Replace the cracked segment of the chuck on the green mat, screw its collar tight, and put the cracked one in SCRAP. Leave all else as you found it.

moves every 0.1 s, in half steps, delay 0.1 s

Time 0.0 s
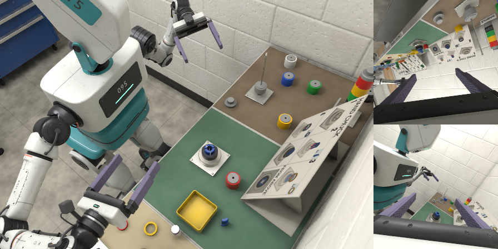C554 R451672347544510589586467461128e357698308 L500682463531517407594483529128e449740530

hold
B500500506
B500500521
B500500538
R502500502 L500500502 B500500546
B500500541
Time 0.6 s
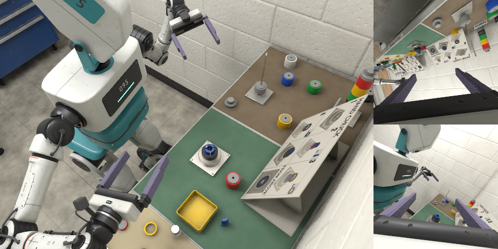C554 R458672352537510592589467468128e365698306 L498682471539517409592483536128e443740533

B500500525
hold
R498500498 L500500498
hold
hold
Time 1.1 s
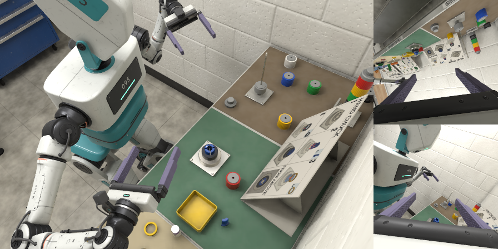C554 R463672356531510595591467474128e376698303 L495682477544517412589483542128e436740536

hold
Le513506491
Le538514475
Le555518464
Le561516461
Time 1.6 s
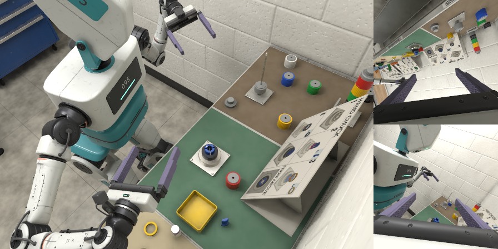C554 R463672356531510595591467474128e375698303 L495682477544517412589483542128e439741534

Le563512461
Le563506459
Le563502459
Le563498457
Le563494457
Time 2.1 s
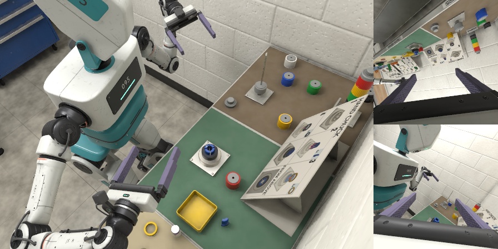C554 R463672356531510595591467474128e375698303 L495682477544517412589483542128e456744522

Le559490459
L500496500504500498460e549484478
L500476498517504487460e548460528
L500456496534510471460e552430572
L499450488547516460500e553406588
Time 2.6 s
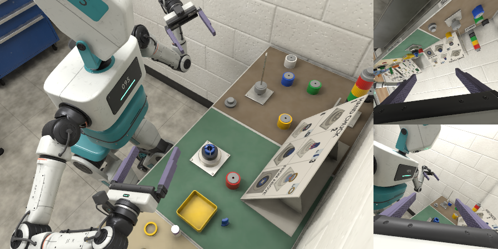C554 R463672356531510595591467474128e375698303 L495679477544522413589474538128e472739517

L500454478553520456460
L501470466555524454479
L503486454553528454500
L505506439551532456500
L505522431549534458500
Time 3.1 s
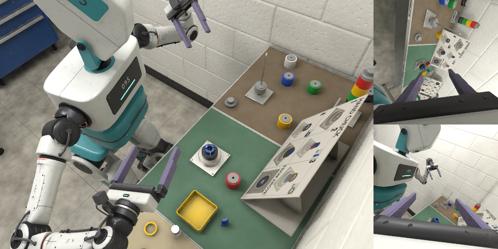C554 R463672356531510595591467474128e375698303 L496671468539548422572431493084e482712539

L503526438540532467500
L502524448530528476500
L501522454524524478500
L501522454525524480500e507440510
L503520454525526482500e536456477
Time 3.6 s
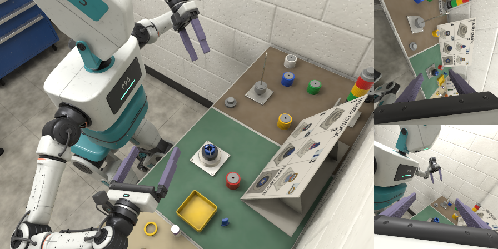C554 R463672356531510595591467474128e375698303 L497678453535565432545425452084e481692548

L503520454525528482500
L500522452525528482500
L502526444529534480500
L503534430536546477500e570480392
L504540419544554475500e565474383
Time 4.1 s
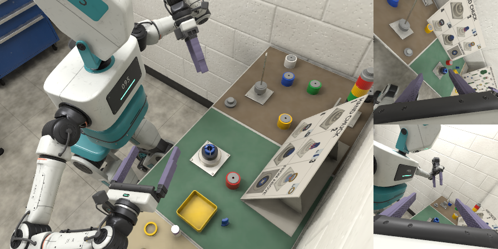C554 R463672356531510595591467474128e375698303 L498685439529576442514437424084e497685533

L504540417544556477500e553476378
L504540419543560479500e539486379
L504540419541562483500
L504538417537564487500
L502536418535566489500e505468407
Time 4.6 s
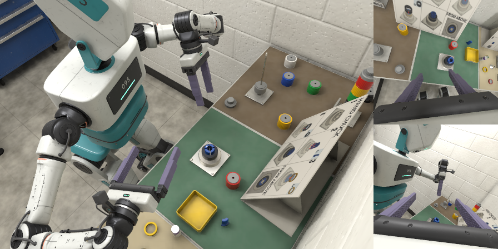C554 R463672356531510595591467474128e375698303 L499696417517592464457475413084e510679500

L502538420533568491500e496438422
L504538419532568496500e489424429
L504538419530570502500e480430415
L504538419528570504500e475464402
L503542430523562506500e473494402
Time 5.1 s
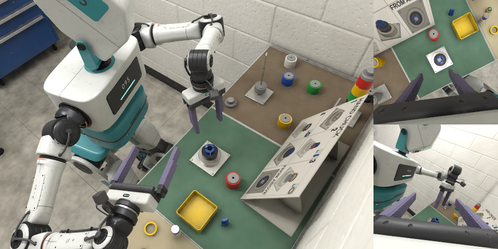C554 R463672356531510595591467474128e375698303 L500706395505599490411500455084e508664476

L502548448517546507500e478518427
L501552466508528503500e487524457
L501552482500512502500
L499540492
L500516498498500500500
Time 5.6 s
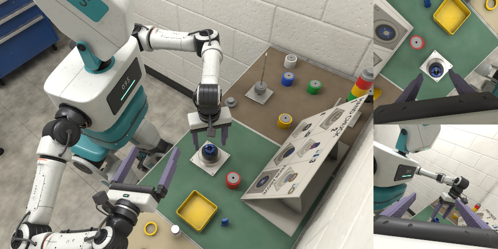C554 R463672356531510595591467474128e376698303 L501720385500600501401500484084e503667458

hold
hold
L500500500
hold
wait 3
L500522498
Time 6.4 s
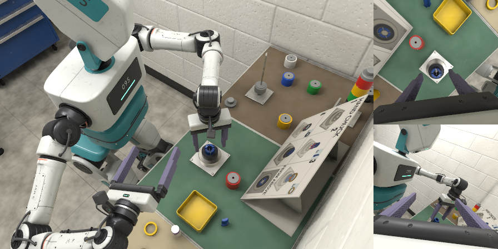C554 R463672356531510595591467474128e376698303 L501721385500600500401500484084e504668459

L498544496
L498552496
L498544496
L500526498
hold
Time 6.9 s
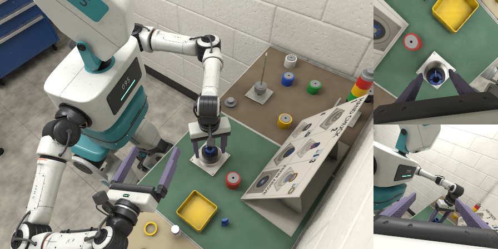C554 R463672356531510595591467474128e376698303 L501731384500600500401500484084e504673459

hold
L500498500500500500460
L500500500500500500460
L500500500500500500460
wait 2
L500500500500500500460
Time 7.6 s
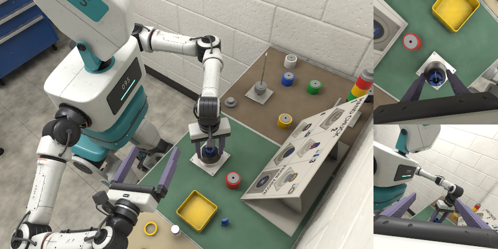C554 R463672356531510595591467474128e376698303 L501732384500600500401500484060e504674459

L500500500500500500490
L500500500500500500490
L500500500500500500490
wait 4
L500500500500454500500
L500500500500408500500
L500500500500390500500
L500500500500390500500
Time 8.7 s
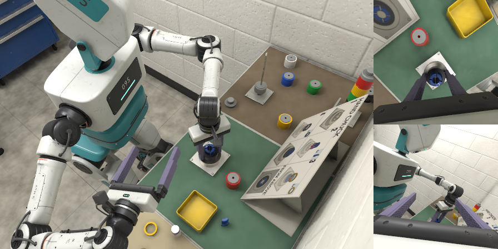C554 R463672356531510595591467474128e376698303 L501731384500600500412500453059e504674459

L500500498500392500500
L498500498500392500500
L498500498500392500500
L498500498500392500500
L498500496502390500500
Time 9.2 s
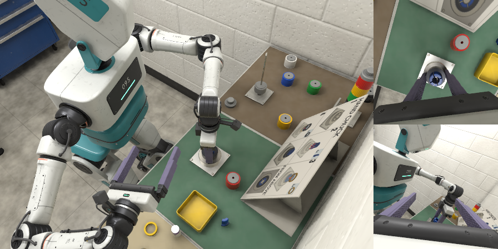C554 R463672356531510595591467474128e376698303 L501731384500600500495500400059e504673459

L498500496502390500500
L498500496500392500500
L498500494500392500500
L500500494500392500500
L500500494500392500500
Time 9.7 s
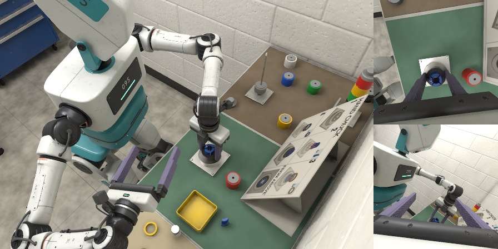C554 R463672356531510595591467474128e376698303 L501731385500600500583500444059e504672459

L500500494500392500500
L499500492498392500500
L501500492498390500500e500504498
L501500492498390500500e500504498
L504500494498392498500e500500498
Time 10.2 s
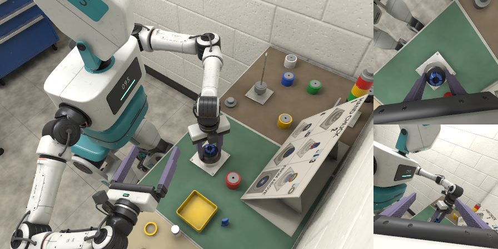C554 R463672356531510595591467474128e375698303 L500731385500600501591500542059e504672459

L504500494498392498500
L504500494500390498500
L504500494500390498500
L504500496500392498500
L504500496500392498500
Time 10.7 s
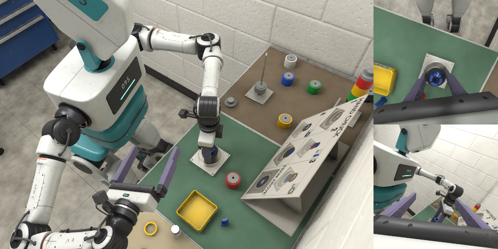C554 R463672356531510595591467474128e375698303 L500731385499600500511500599059e504672459

L504500496500390498500
L504500498502390498500
L504500498502392498500
L504500498502400500500
L504500498500436500500
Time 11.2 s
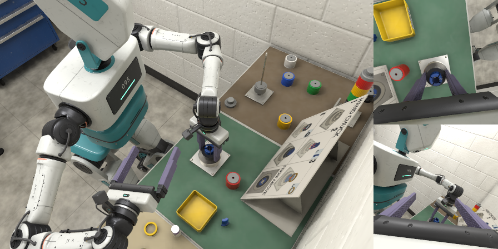C554 R463672356531510595591467474128e375698303 L500731384500600500421500561059e504671459

L502500500500476500500
hold
hold
L502500500500500500514
L502500500500500500509
hold
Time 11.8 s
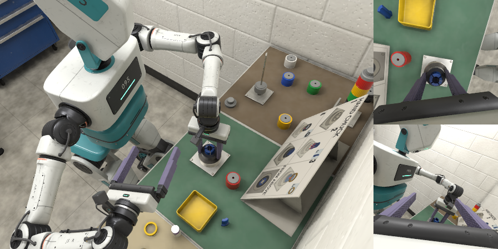C554 R463672356531510595591467474128e375698303 L500731384500600500407500537059e504670459

hold
hold
hold
L500500500500508500500
L500500500500546500500
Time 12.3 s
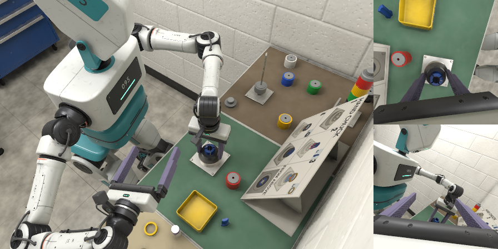C554 R463672356531510595591467474128e375698303 L501731384500600500407500537068e504670459

L500500500500588500500
L500500498500606500500
L500500500500608500500
L500500500500610500500
L500500500500610500500
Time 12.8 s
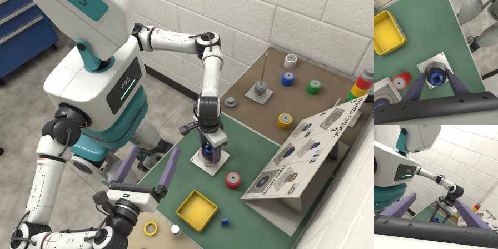C554 R463672356531510595591467474128e375698303 L501731384500600500457500590068e504671459

L500500500500610500500
L500500500500610500500
L500500500498608500500
L500500500498608500500
L500500500500610500500
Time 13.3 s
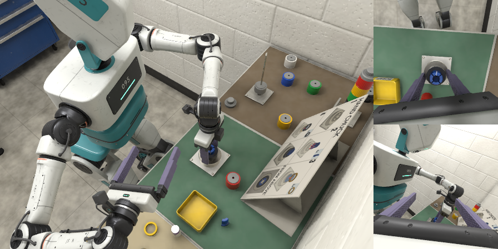C554 R463672356531510595591467474128e375698303 L501731384500600500555500583068e504672459

L500500500500610500500
L500500500500608500500
L500500500500608500500
L500500500500610500500
L500500500500610500500
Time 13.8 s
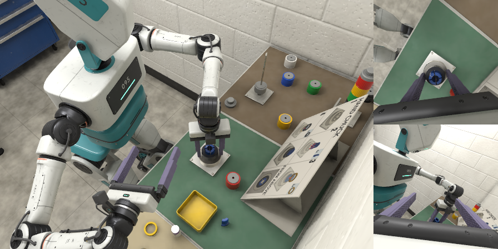C554 R463672356531510595591467474128e375698303 L501731384500600500600500495068e504672459

L500500500500610500500
L500500500500610500500
L500500500500608500500
L500500500500608500500
L500500500500610500500
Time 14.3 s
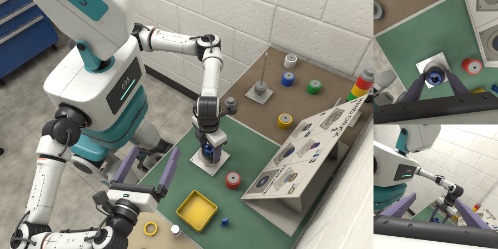C554 R463672356531510595591467474128e375698303 L501731384500600500547500412068e504673459

L500500500500602500500
L500500500500562500500
L500500500500522500500
hold
L500500500502500500460
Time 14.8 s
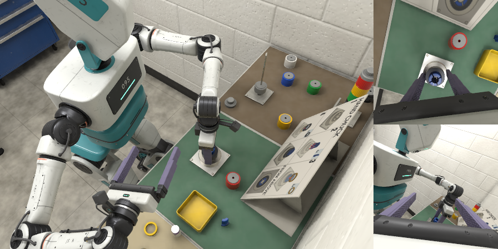C554 R463672356531510595591467474128e375698303 L501731384500600499479499402068e504673459

L500500500502500500460
L500500500500500500460
L500500498498498500460
L500500496498492500490
L500498496498454500490
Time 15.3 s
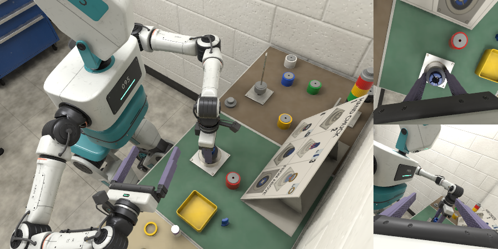C554 R463672356531510595591467474128e375698303 L501731384500600501479501402059e504673458

L500498496498412500490
L500498496498394500500
L500498496498390500500
L500498496498388498500
L500498496498388498500
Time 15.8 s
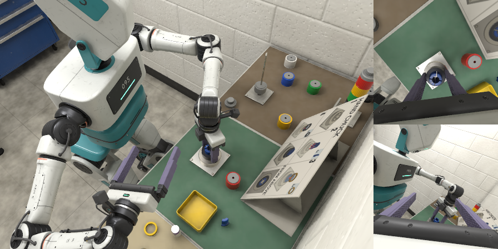C554 R463672356531510595591467474128e375698303 L501731385499600501551501414059e504673459

L500496494498390498500
L500496494500390498500
L500496494500388498500
L502496494500388498500
L502496494498390498500
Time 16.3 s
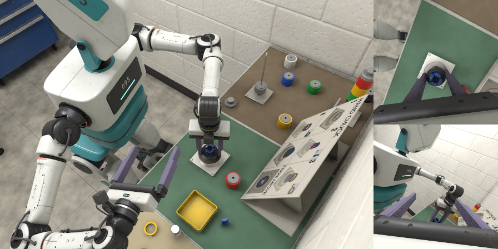C554 R463672356531510595591467474128e375698303 L500731385499600501600501500059e504672459

L502496494500390496500
L502496494500388496500
L502494494500388496500
L504494496500390496500
L504494496502390496500
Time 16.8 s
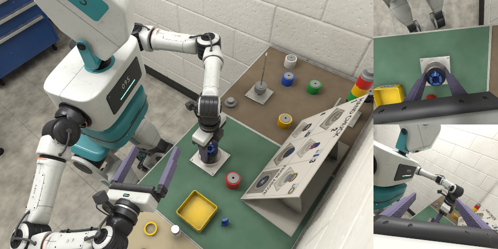C554 R463672356531510595591467474128e375698303 L500731385498600500552501586059e504671459

L504494496502388496500
L504494496502388498500
L504494496502388498500e498500494
L504492498502388498500
L502492498502390500500
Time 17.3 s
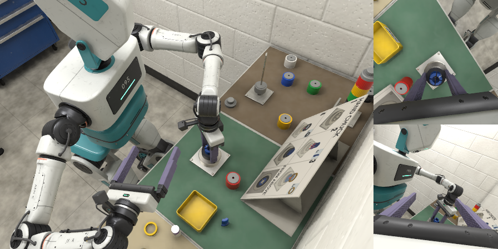C554 R463672356531510595591467474128e375697303 L500731384500600499453501588059e505671460

L502492498502398500500
L502492498502434500500
hold
hold
hold
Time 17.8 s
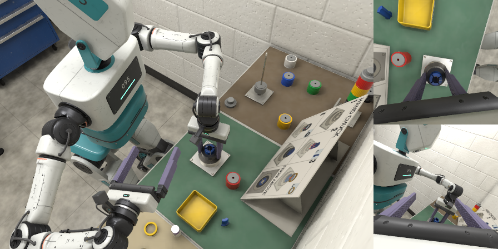C554 R463672356531510595591467474128e375697303 L500731384500600499407501538059e504670459

L502492498500498502514
L502492498500498502509
hold
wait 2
L500502500502500500500
L500502500
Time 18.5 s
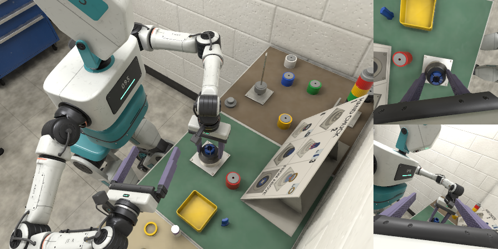C554 R463672356531510595591467474128e375697303 L501730384500600499407500537068e504670459

hold
L500500502500524500500
L500500500500568500500
L500500500500598500500
L500500500500608500500
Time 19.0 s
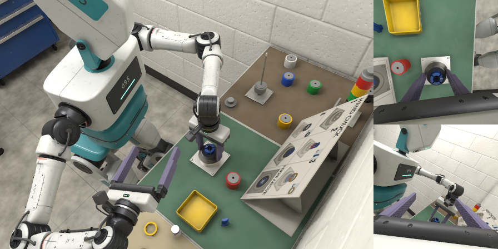C554 R463672356531510595591467474128e375697303 L501730384500600500424500565068e504670459

L500502500500610500500
L500502500500610500500
L500500500500610500500
L500500500500610500500
L500500500500608500500
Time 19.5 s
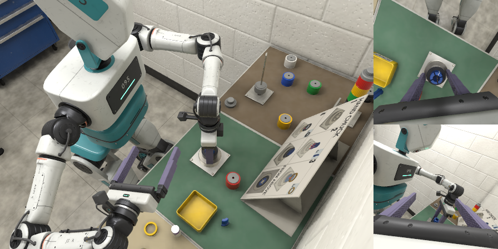C554 R463672356531510595591467474128e375697303 L501730384500600500518500598068e504671459

L500500500500608500500
L500500500500610500500
L500502500500610500500
L500502500500610500500
L500500500500610500500
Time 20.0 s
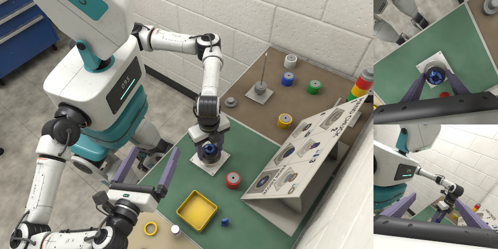C554 R463672356531510595591467474128e375697303 L501730384500600500589500545068e504672459

L500500500500608500500
L500500500500608502500
L500502500500610502500
L500502500500610500500
L500500500500608500500
